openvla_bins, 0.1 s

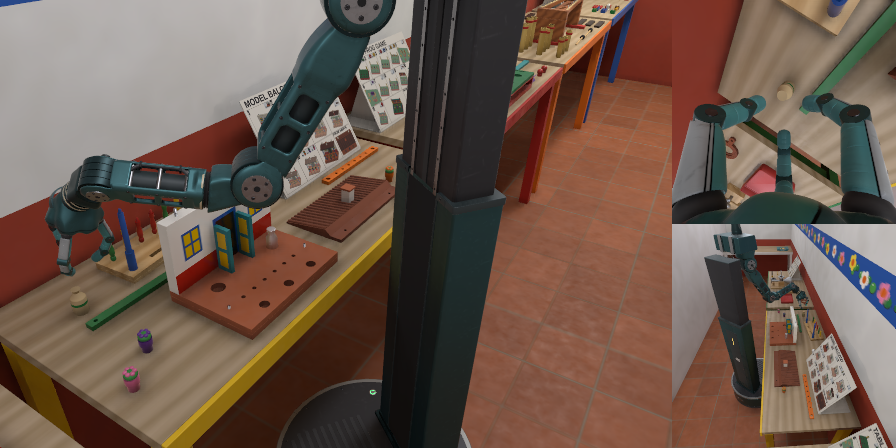R -516 67 1095, -24 77 59, 83 48 -29, 50, tips 0 -33 153, 29 17 152, -29 17 152. Base. Camera 774, 0 -85 -53

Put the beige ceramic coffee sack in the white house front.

124 133 131 131 124 125 86 128 128 128 128 128 128 128 128 128 128 128 128
